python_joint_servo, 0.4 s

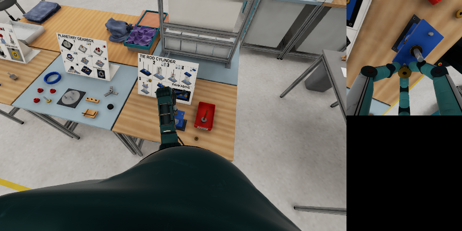R joints -19 22 82 -11 -65 -163, 551 141 972, 0 0 -100, -100 -6 0, 20, tips 0 -17 152, 16 9 152, -16 9 152. Torso joints 842. Base. Camera 95 14 1720, 48 11 -87, 21 -98 0
arm.servo_j([-0.332, 0.384, 1.431, -0.196, -1.143, -2.849])
arm.gripper.move(0.020)
arm.move_thumb(0.000, -0.017, 0.152)
arm.move_index(0.016, 0.009, 0.152)
arm.move_middle(-0.016, 0.009, 0.152)
torso.move(0.842)
base.move(0.000, 0.000, 0.000)

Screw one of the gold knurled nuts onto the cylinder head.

arm.servo_j([-0.332, 0.382, 1.418, -0.197, -1.128, -2.846])
arm.gripper.move(0.005)
arm.move_thumb(0.000, -0.004, 0.145)
arm.move_index(0.001, 0.000, 0.143)
arm.move_middle(0.000, -0.003, 0.142)
